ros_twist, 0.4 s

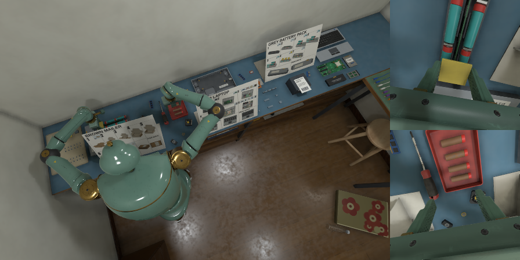R 465 -304 162, 0 0 -100, 0 -100 0, 73. L 560 223 47, 0 0 -100, -100 1 0, 50. Base. Camera -105 -274 1354, 29 -8 -95, -34 -94 -2

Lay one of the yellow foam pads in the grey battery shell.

right_twist: {linear: {x: 0.000, y: 0.000, z: 0.000}, angular: {x: 0.00, y: 0.00, z: 0.00}}
right_gripper: {position: 0.073}
left_twist: {linear: {x: 0.006, y: -0.005, z: -0.014}, angular: {x: 0.00, y: 0.00, z: 0.00}}
left_gripper: {position: 0.047}
cmd_vel: {linear: {x: 0.000, y: 0.000}, angular: {z: 0.000}}
